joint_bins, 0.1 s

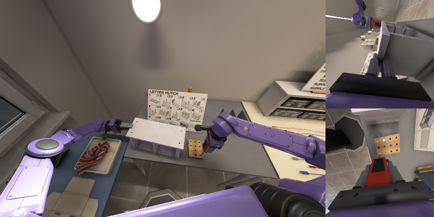R joints 111 92 56 142 50 98 -51, 323 -296 190, 0 1 -100, 95 -31 0, 46. L joints 77 28 50 48 61 -108 -7, 531 119 164, -24 -97 0, 0 0 -100, 16. Torso joints 842. Base. Head -10 48. Camera 127 -14 756, 66 -12 -74, -17 -98 0

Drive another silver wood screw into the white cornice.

127 128 127 128 128 127 129 98 128 128 128 128 128 128 128 0 128 128 128 128 128 128
